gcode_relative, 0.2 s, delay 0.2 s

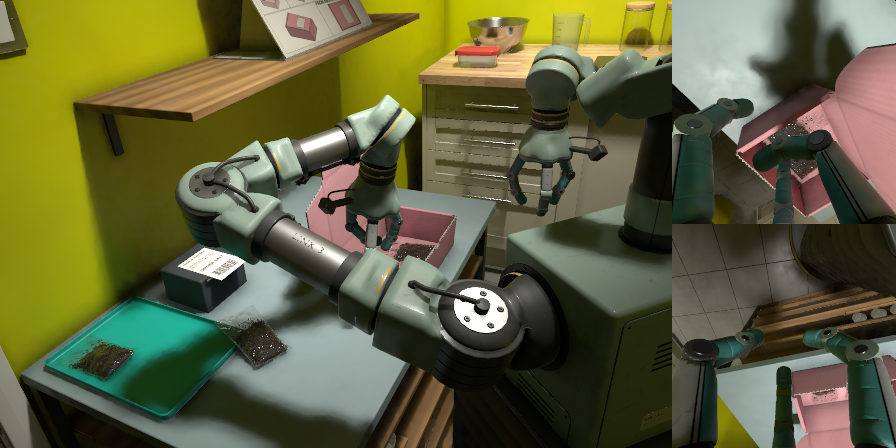R 384 -140 943, 0 1 -100, 1 100 1, 47, tips 0 -32 146, 27 16 146, -27 16 146. L 400 211 923, 16 14 -98, 72 66 21, 58, tips 0 -21 111, 38 -22 147, -40 -23 148. Base. Camera -357 476 1413, 85 -24 -48, -32 -94 -8

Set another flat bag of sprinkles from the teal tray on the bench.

T1 G91 G1 X0.0 Y0.0 Z0.0 A0.0 B0.0 C0.0 S46.6
T2 G91 G1 X-16.9 Y33.2 Z-5.7 A-1.1 B1.5 C-3.6 S56.9
T2 M100 (thumb) 0.0 0.1 1.1
